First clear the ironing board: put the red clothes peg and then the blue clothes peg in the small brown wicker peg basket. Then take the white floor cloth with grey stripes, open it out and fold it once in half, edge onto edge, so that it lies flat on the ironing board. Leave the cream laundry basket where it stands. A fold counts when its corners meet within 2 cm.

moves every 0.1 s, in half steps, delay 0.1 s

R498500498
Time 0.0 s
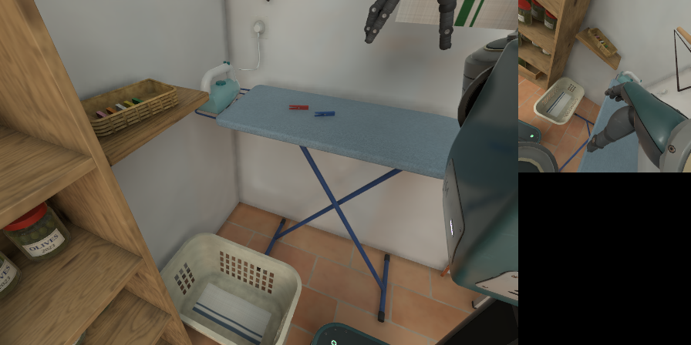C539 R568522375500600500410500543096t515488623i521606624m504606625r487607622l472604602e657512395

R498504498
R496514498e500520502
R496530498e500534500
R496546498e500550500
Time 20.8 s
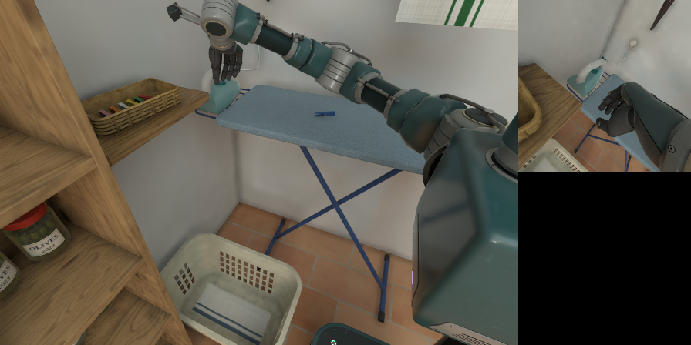C539 R479561441482597514517490598014t515532624i521561626m504561625r488562621l472563609e559550421

R611530529497498492500e606520526
R609532531497498494500t500498500i500503500m500503500r500502500l500503500e609516518
R607536532497498494500
R607536532496498496500t500497500i500502500m500502500r500502500l500502500
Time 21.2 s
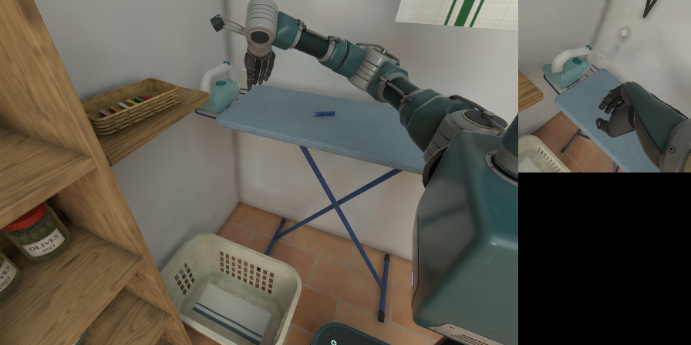C539 R502568448485598512515490598017t515531624i521563625m504563625r488563621l473565609e581553427

R607538532496498496500
R605538532496498496500t500497500i500502500m500502500r500503500l500502500
R605538532497498494500e615500479
R605538532497498494500t500498500i500502500m500503500r500503500l500503500
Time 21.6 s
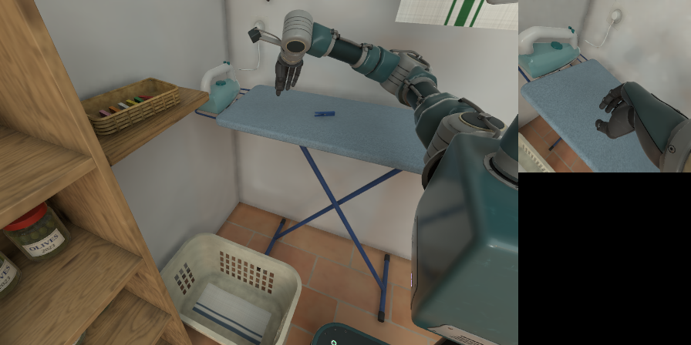C539 R524575455488599509513492599022t515528624i521565625m504565625r488566621l473568609e605556427

R607538532496498496500
R607540532496498496500t500498500i500503500m500502500r500502500l500503500
R605540532496498496500
R601538530496496496500t500498500i500502500m500502500r500502500l500502500
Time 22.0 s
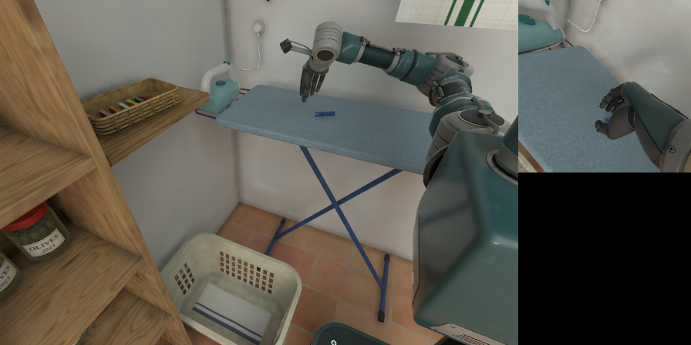C539 R546584462491599507511494599026t515526624i521568625m504568625r488569621l472571609e627555421

R596534527496498496500
R578526523498498496500t500498500i500501500
R553518516
R527510507
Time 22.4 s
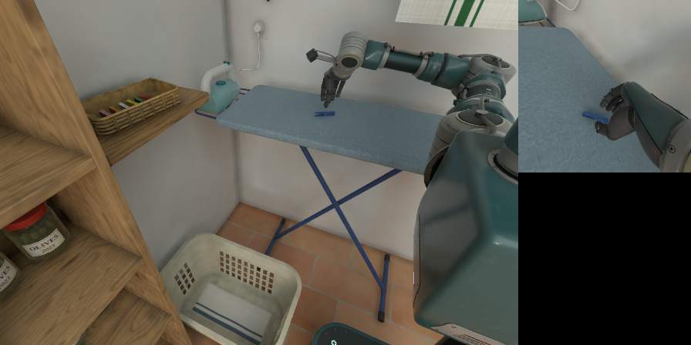C539 R565591468494600504509496600030t515524624i521570625m504570625r488571621l472572609e643554411

R510504501
R502500498
hold
R500498498
hold
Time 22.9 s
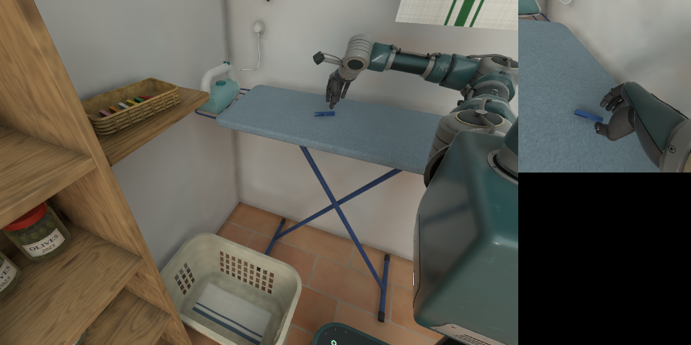C539 R569592469495600504509496600031t515523624i521570625m504570625r488571621l472572609e645553409

hold
R498498498
R496498500
R496498500
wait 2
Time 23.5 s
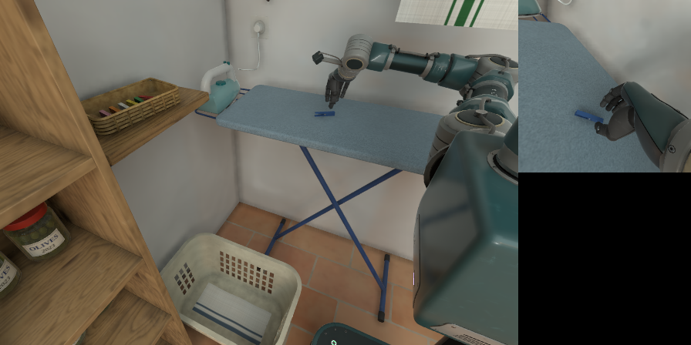C539 R568592469495600504509496600031t515523624i521570625m504570625r488571621l472572609e645553410

R498506498500498500500
R496516500498494500500
R492532501498490500500
R490540501498486502500
R490536501500488502500
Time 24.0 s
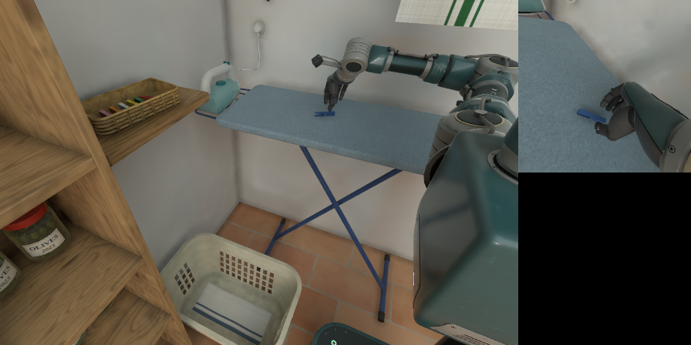C539 R567596469495600503505497600031t515523624i521570625m504570625r488571621l472572609e645553410

R494524499500492502500
R496512498
hold
hold
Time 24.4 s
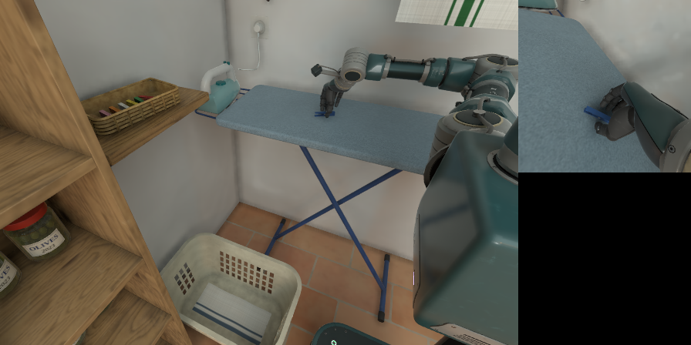C539 R566602470493600502499498600031t515523624i521570625m504570625r488571621l472572609e645553409

Rt500502500i500498500m500498500r500498500l500497500
Rt500504500i500496500m500496500r500496500l500495500
Rm500496500r500496500l500495500
Rt500504500i500496500m500496500r500496500l500495500
Rt500503500i500496500m500496500r500496500l500495500
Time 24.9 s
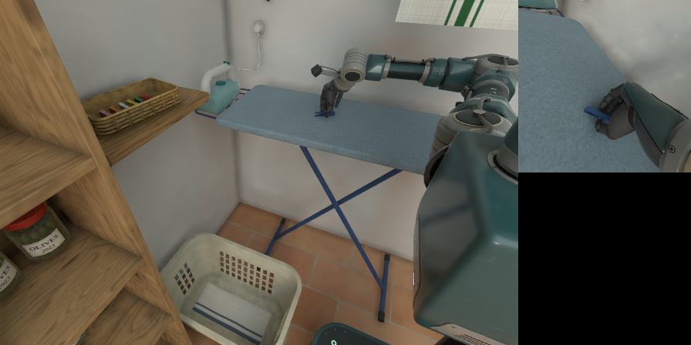C539 R566602470493600502499498600025t515526624i521567625m504567625r488567621l472568609e645553409

Rt500503500i500496500m500496500r500496500l500495500
Rt500503500i500496500m500495500r500496500l500495500
Rt500503500i500496500m500495500r500496500l500495500
Rt500504500i500496500m500495500r500496500l500495500
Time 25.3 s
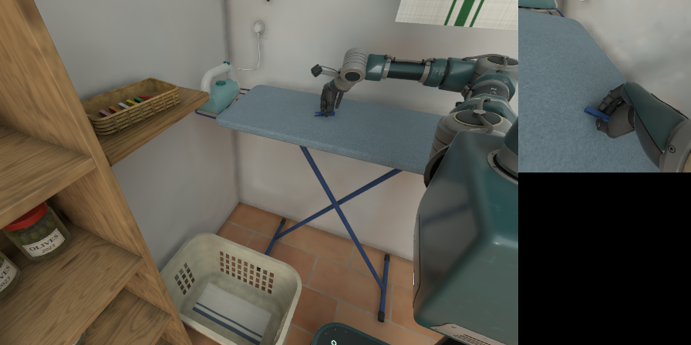C539 R566602470493600502499498600016t515530624i521562625m504562625r488562621l472562609e645553409

Rt500504500i500496500m500495500r500496500l500495500
Rt500504500i500496500m500495500r500496500l500495500
Rt500504500i500495500m500495500r500496500l501496500
Rt500501500i500498500m500499500r500495500
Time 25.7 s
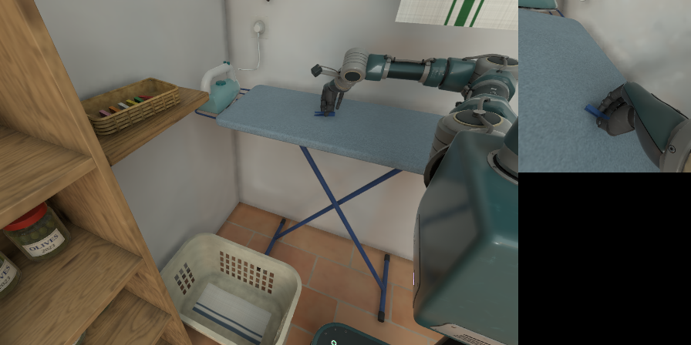C539 R566602470493600502499498600008t515534624i521557625m504556625r488557621l472556609e645553409

Rt501506498i499498499m500499499r500495500
Rt501512496i499496498m501498498
Rt501515495i499494497m501497498
Ri500492497
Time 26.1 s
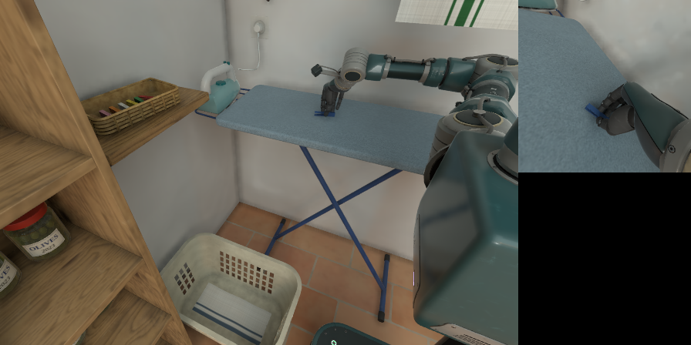C539 R566602470493600502499498600006t516535624i521557626m504555625r488552622l473553609e645553409

Ri500491497m500496498r500498499l500499500
hold
hold
R494488497
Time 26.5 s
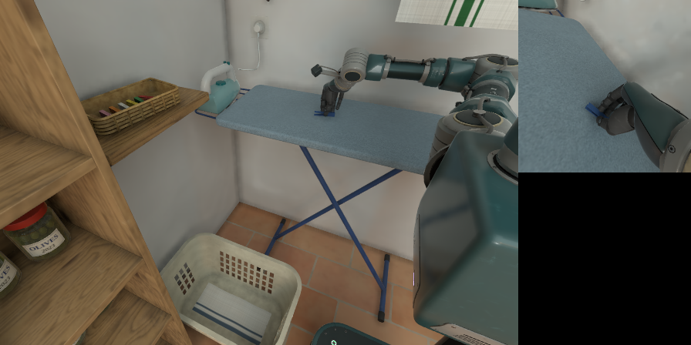C539 R566602470493600502499498600005t516535624i522557625m504555625r487552622l473552609e645553409

R485472494
R467450490502502500500
R451434484502506500500
R428432476502506502500
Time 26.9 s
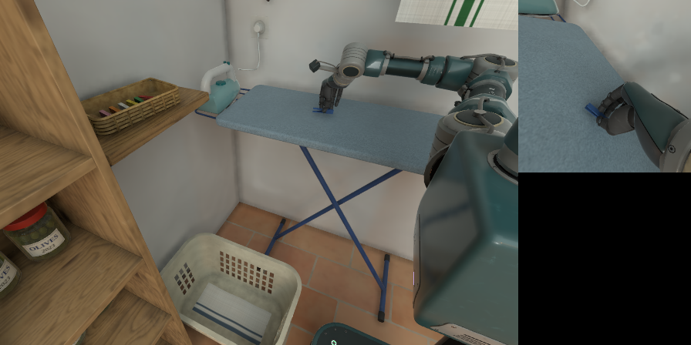C539 R563597469493600503499497600005t516535624i522556625m504555625r487551621l473552609e643553411

R411440470503506506500
R399452466503506508500
R397458464503506506500
R397460464503506506500
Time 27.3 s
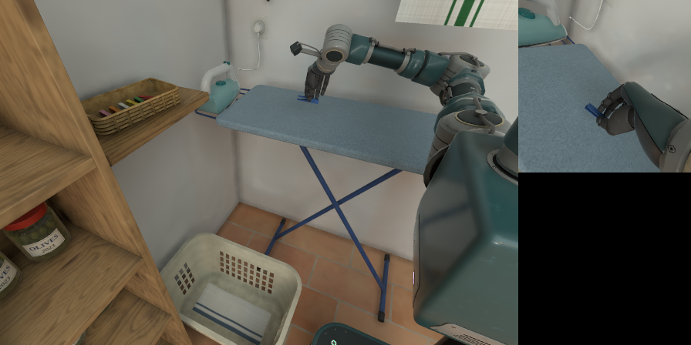C539 R546584464490599505504495600005t516535624i522556625m504555625r487551621l473552609e629555420

R395460464503506508500
R395460464503508508500t499513496m500496499
R396462462503506506500
R398462462503506506500
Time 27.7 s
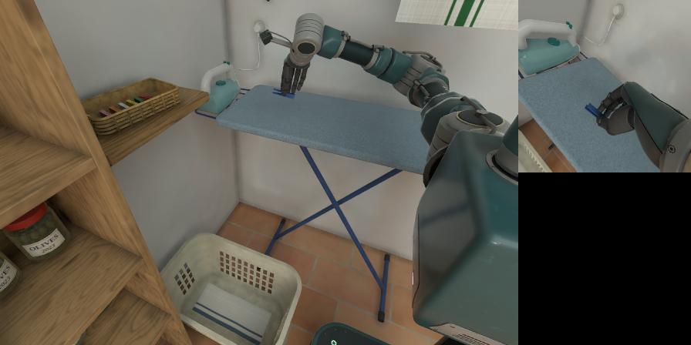C539 R524576458485599508509494599005t515535624i522556625m504555625r487551621l473552609e607557427

R397460464503506508500
R397460464503506508500
R395460464503506508500e397468488
R395462464503506508500
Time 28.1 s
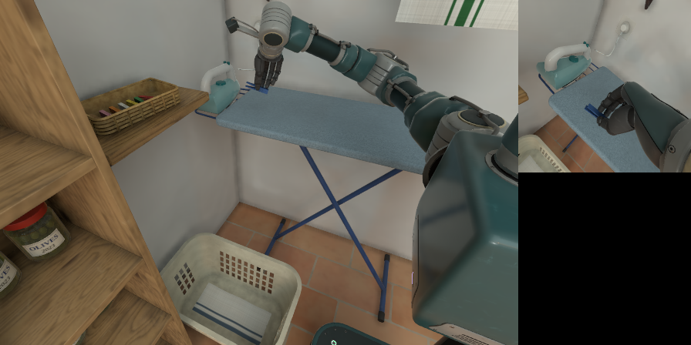C539 R502569451481598510513492599005t515536624i522556625m504555626r487551621l473552609e584556428

R397460464503506508500
R398462462503506506500
R397462464505506507500
R395466464505506509500
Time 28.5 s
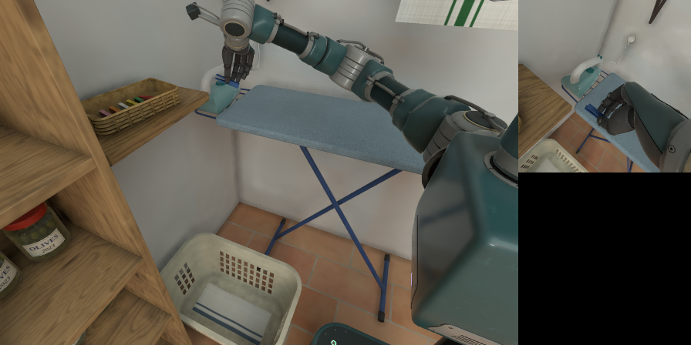C539 R481561444477596513518492598005t515536624i522556625m504555626r487551621l473552609e563550423

R393470464503506508500
R395478466503504506500i499492497m500494497e405470437
R397486470e409470429
R398494476502502502500
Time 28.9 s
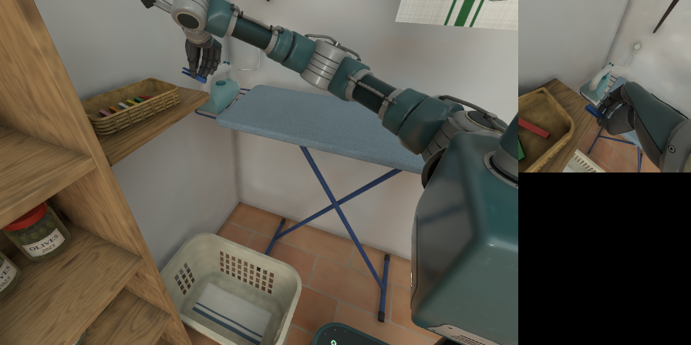C539 R459555438473595516522490597005t515536624i522556625m504555626r487551621l473552609e542544411

R400504479
R409514482
R425522485
R452534495
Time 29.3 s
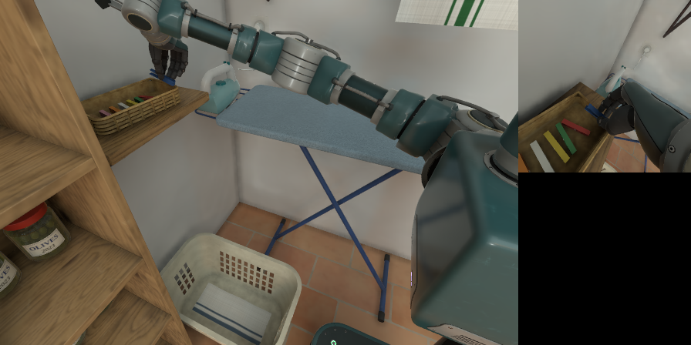C539 R439555434473595516523490597005t515536624i521556625m503555626r488551621l473552609e525539392

R476540501
R491542507
R497534506
R500518500
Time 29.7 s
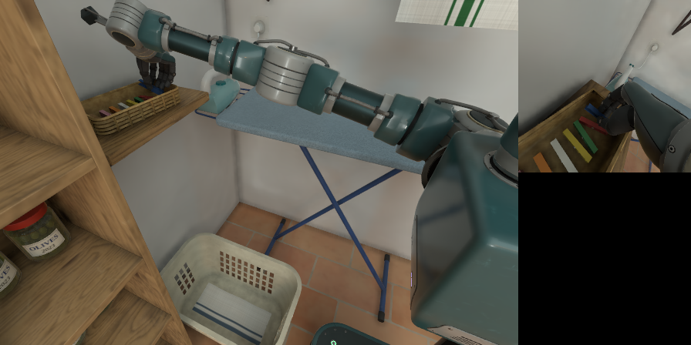C539 R431563434473595516524490597005t515536624i521556625m503555626r488551621l473552609e518541382

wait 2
R504500496
hold
Rt500507498i500496499m501497499
Rt499500500i500499500m500500501
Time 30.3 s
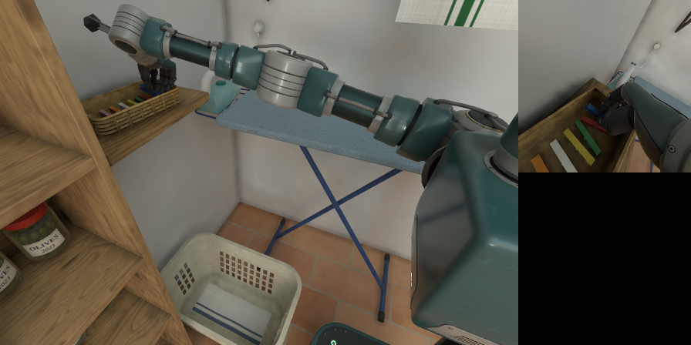C539 R431565435472595517523490597005t515535624i521556625m503555625r488551621l473552609e518542382

Rt500499500i500501500m500501500r500501500l500501500
Rt500498500i500502500m500502500r500502500l500502500
Rt500498500i500503500m500502499r500503500l500503500
Rt500498500i500503500m500503500r500504500l500504500
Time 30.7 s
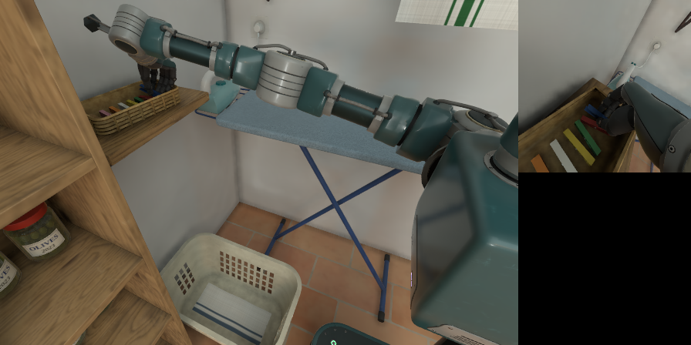C539 R431565435472595517523490597008t514533624i521558626m503557626r488551621l473553609e518542382

Rt500499500m500502500r500505501
hold
Rr500504501
hold
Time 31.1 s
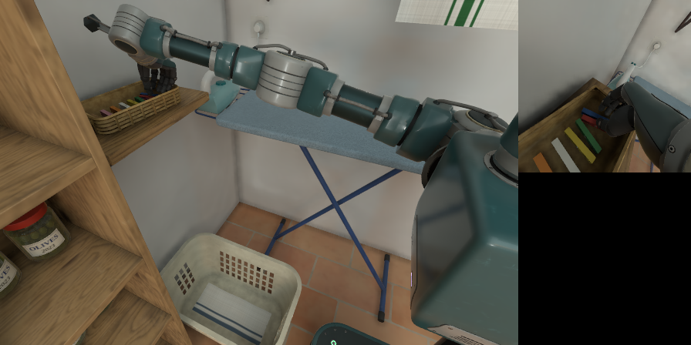C539 R431565435472595517523490597013t514532624i522561626m503559626r488555621l473557609e518542382

R505492494r499502500
R505480493
R510460485500498500500i500501500m500501500l500501500
R521440472500494500500m500503500r500505500l500507500
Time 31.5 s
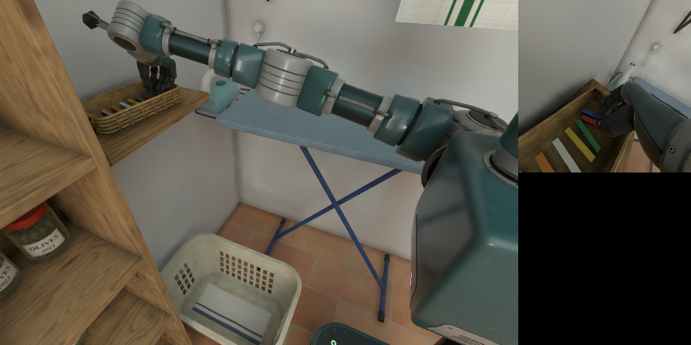C539 R431563434472595517524490597013t514532624i522561626m503559626r487557621l473557609e518541382

R533442461498488498500t500498500i500503500m500505500r501507500l500508500
R546470453497482494500l500507500e544502569
R548494447497476492500l500504500e550512572
R555506440497472490500t501497500i499503500m501503500r500503500l500504500
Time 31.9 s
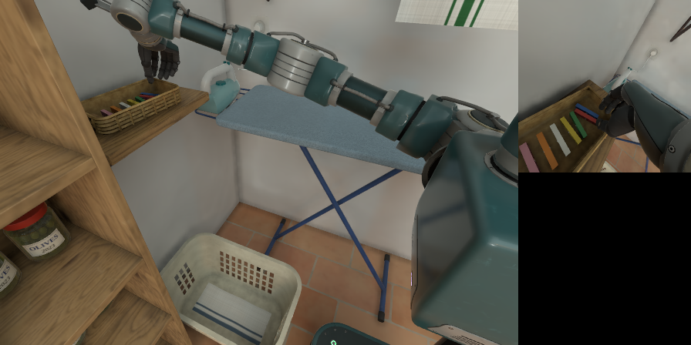C539 R437554427473596513514490599018t514530624i522563626m503564626r488564621l473565609e524539391

R566506429497466488500m501502499
R574512420495462487500t500496500i500504500m500503499r500504500l500504500
R570520419496460485500t500497500e547522548
R557532424496460485500t500496500i500504500m500504500r500504500l500504500e548504540
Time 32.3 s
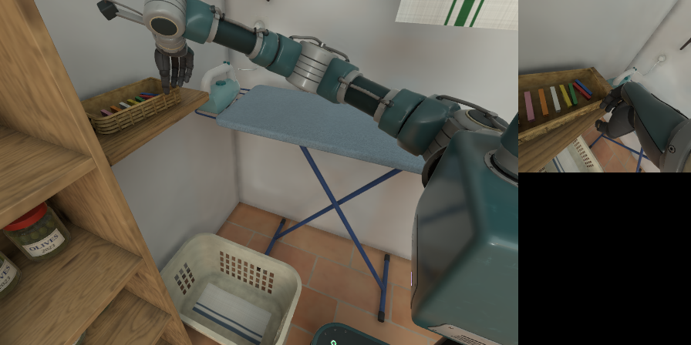C539 R450557412478597506490492599025t515527624i521567626m504567625r488568621l473570609e535544405

R544548429498460486500t500496500i500503500m500504500r500503500l500504500e545498533
R534564435499460488500t500496500i500504500m500504500r500504500l500504500e535518528
R519582442501458490500t500495500i500505500m500505500r500505500l500505500e526538523
R506596448501458492500e520546518
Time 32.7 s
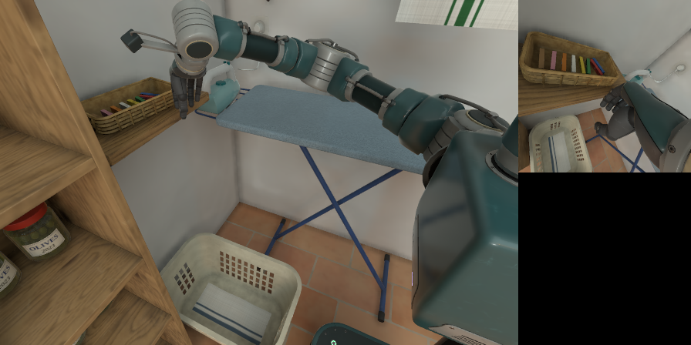C539 R459567399486599501462494592034t515522624i521571626m504572625r488572621l472574609e544546412

R495606453501460494500t500494500i500506500m500506500r500506500l500506500
R491610459501460494500t500496500i500503500m500503500r500503500l500503500
R488612460502460496500t500493500i500506500m500506500r500506500l500506500
R488614466502460496500t500497500i500503500m500503500r500503500l500503500e511554505
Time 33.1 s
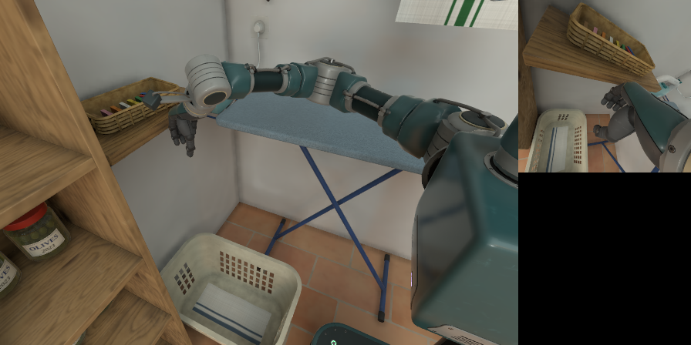C539 R458589390491600499437495578045t515517624i521577626m504577625r488578621l472580609e546556415

R487614472502460496500t500492500i500507500m500507500r500507500l500507500e512550503
R486614480502462496500t500497500i500503500m500503500r500503500l500502500e510546501
R485618488502470496500t500493500i500507500m500507500r500507500l501504500
R486618498500480498500t500497500i500503500m500503500r500503500l500502500
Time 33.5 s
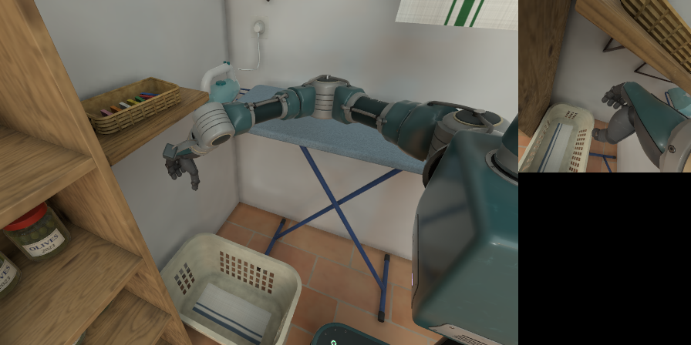C539 R455613386495600499419496558058t515510624i521583626m504583625r488584621l472586609e548566416

R485618504500488498500t500494500i500506500m500506500r500506500l500506499
R486616513500492498500i500503500m500503500r500503500l500503499e499548488
R484614520502494500500t501495500i500505500m500505500r500505500l500504499e498544486
R485614526502494500500t501496500m500504500r500504500l500503499e496544483
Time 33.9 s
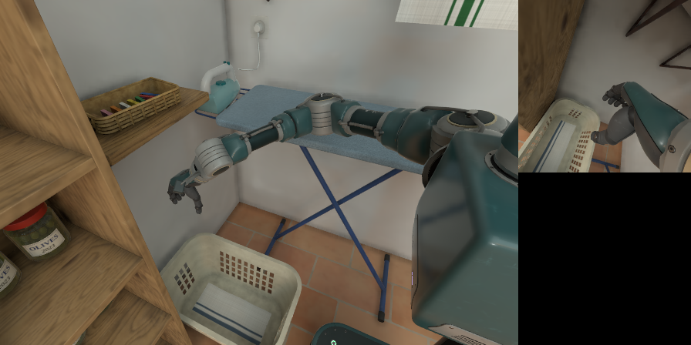C539 R452637388497600499414498550069t515504624i521589626m504589625r488590621l473591608e548576414

R485614528502494500500t500496500i500504500m500504500r500504500l500504499e494548479
R484614530502494500500t500496500i500504500m500504500r500504500l500503499e491548475
R484612530500494500500t500496500i500504500m500504500l500503499e486548468
R486610531500494500500t500496500i500504500m500504500r500504500l500504498e482548464
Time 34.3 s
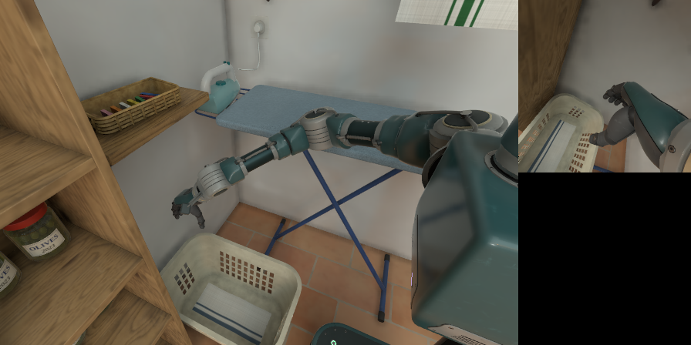C539 R449660394498600500411498546080t515499624i521595626m504594625r488595621l472595607e547586409

R487604527502494500500e478546459
R489586523t500498500m500502500l500503499
R492560515502498500500r500501500
R495532509
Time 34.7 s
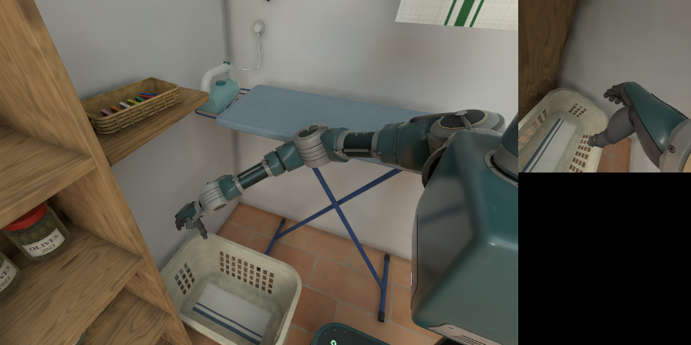C539 R447680399499600500409499542087t515496624i521598626m504598625r488598621l473598606e543594402

hold
hold
R500498500
hold
hold
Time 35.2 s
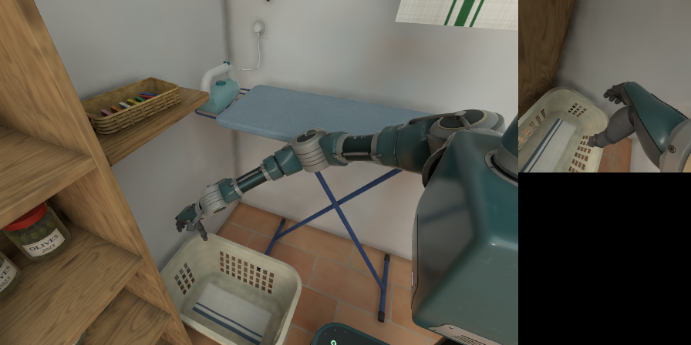C539 R446683400499600500409499542087t515495624i521598626m504598625r488598622l472599605e542597399

hold
R500502496
R502510498e498512498
R502522498e498524500
R502532498e500534502
R500540498e498542500
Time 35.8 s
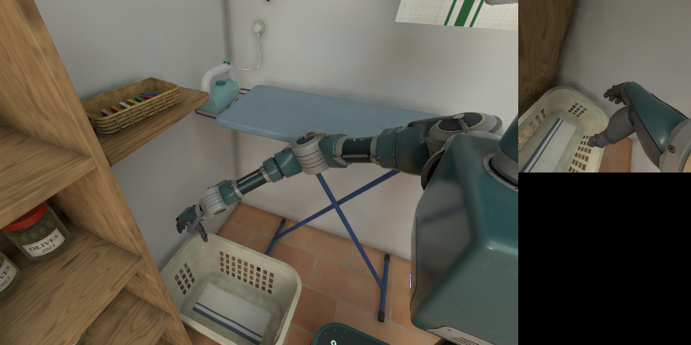C539 R446685400499600500409499542087t515495624i521598626m504598625r488598622l472599605e542599399

R500548498e498550496
R500556498e497554492
R500554498e497552494
R502550498e498550496
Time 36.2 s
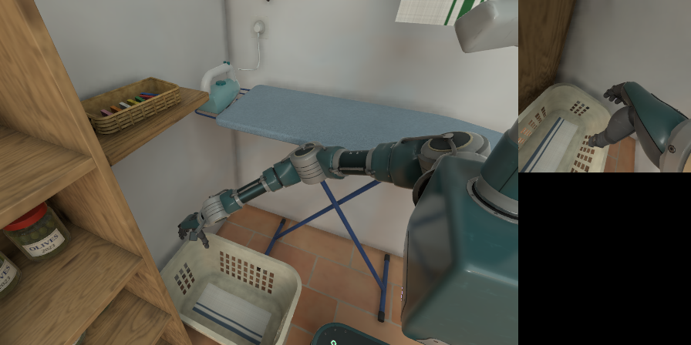C539 R446695400499600500409499542087t515495624i521598626m504598625r488598622l472599605e542608399

R502544498e498548498
R502542498e500546498
R500542498e498544498
R500544498e498546498
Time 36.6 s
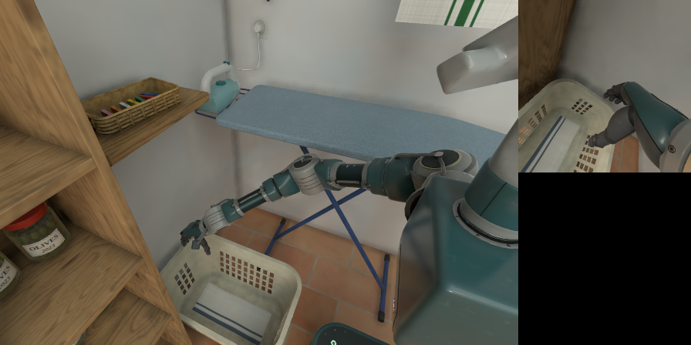C539 R446705400499600500409499542087t515495624i521598626m504598625r488598622l472599605e542618399

R500546498e498548498
R500546498e498550498
R502546498e500548498
R502542498e500546498
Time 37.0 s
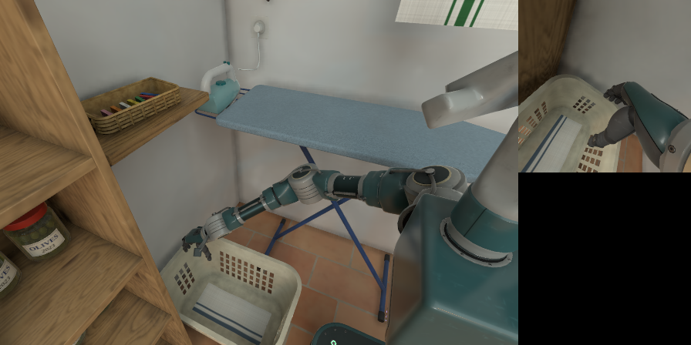C539 R446715400499600500409499542087t515495624i521598626m504598625r488598622l472599605e541628398

R502540498e500542500
R500544498e498546498
R500544498e498548498
R500542498e498546498
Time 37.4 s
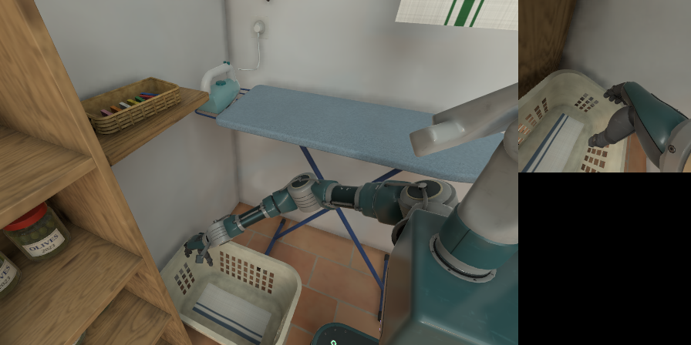C539 R446724400499600500409499542087t515495624i521598626m504598625r488598622l472599605e542637399

R500542500e498544498
R502544500e498546498
R502544498e500546498
R500540498e500544500
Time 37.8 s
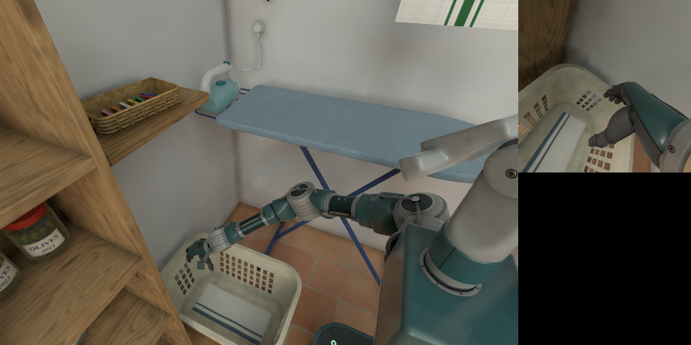C539 R446733400499600500409499542087t515495624i521598626m504598625r488598622l472599605e542646398

R500540498e500544500
R500536498e500542502
R502528500e502536504
R500518500e500524502
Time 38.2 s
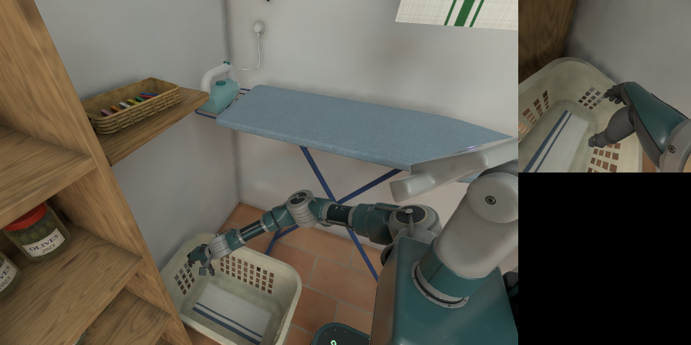C539 R446741400499600500409499542087t515495624i521598626m504598625r488598622l472599605e542655399

hold
hold
hold
hold
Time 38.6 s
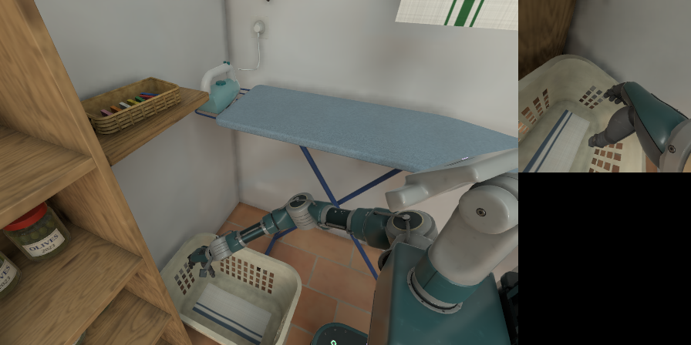C539 R446744400499600500409499542087t515495624i521598626m504598625r488598622l472599605e542658399

hold
R502504498
R502512498e500514498
R500522498e500526500
R500532500e500536500
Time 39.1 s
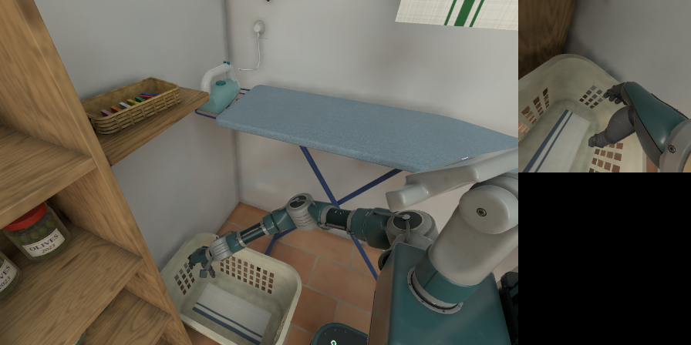C539 R446745400499600500409499542087t515495624i521598626m504598625r488598622l472599605e542658399

R500540500e498542498
R502548500e498548496
R502556498e497552494
R500552498e499552494
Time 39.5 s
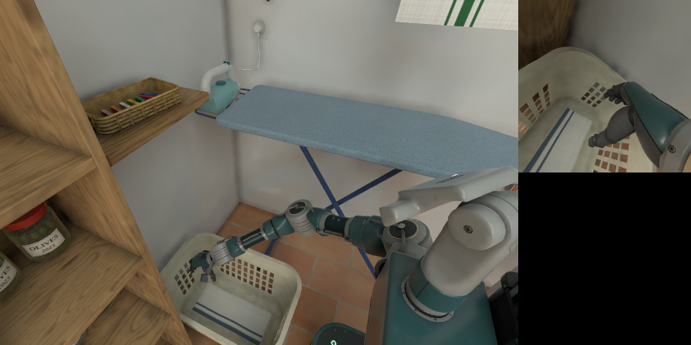C539 R446753400499600500409499542087t515495624i521598626m504598625r488598622l472599605e542667399

R500550498e499550494
R500542498e498546498
R502542498e500544500
R500542500e500546500
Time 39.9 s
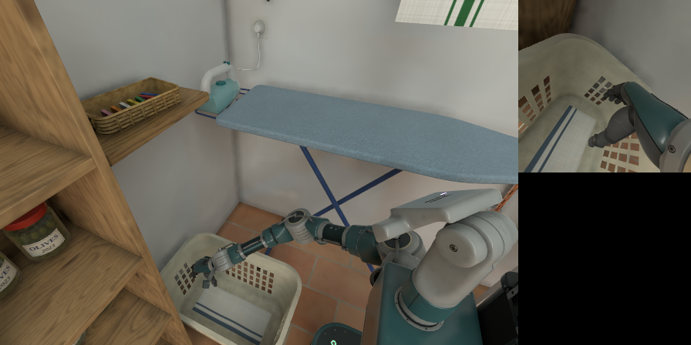C539 R446764400499600500409499542087t515495624i521598626m504598625r488598622l472599605e542677398

R500546500e498548498
R500548500e498548498
R500546498e500548498
R500546498e500548498
